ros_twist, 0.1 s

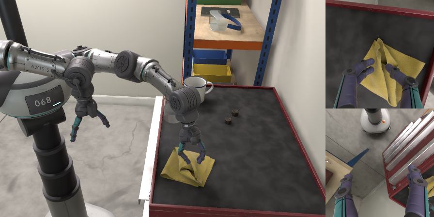R 324 32 1090, 0 0 -100, 0 100 0, 83, tips 0 -50 96, 8 49 97, -8 49 97. L 530 221 1016, 33 -6 -94, -60 -78 -16, 16, tips 0 14 96, 8 -13 97, -8 -13 96. Camera 891 -208 1573, -62 54 -57, 65 76 1

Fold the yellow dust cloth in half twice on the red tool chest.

right_twist: {linear: {x: 0.000, y: 0.000, z: 0.000}, angular: {x: 0.00, y: 0.00, z: 0.00}}
right_gripper: {position: 0.083}
right_thumb: {thumb_x: 0.000, thumb_y: 0.000, thumb_z: 0.000}
right_index: {index_x: 0.000, index_y: 0.000, index_z: 0.000}
right_middle: {middle_x: 0.000, middle_y: 0.000, middle_z: 0.000}
left_twist: {linear: {x: -0.080, y: 0.013, z: 0.030}, angular: {x: 0.30, y: 0.48, z: -0.25}}
left_gripper: {position: 0.017}
left_thumb: {thumb_x: 0.000, thumb_y: 0.000, thumb_z: 0.000}
left_index: {index_x: 0.000, index_y: 0.000, index_z: 0.000}
left_middle: {middle_x: 0.000, middle_y: 0.000, middle_z: 0.000}
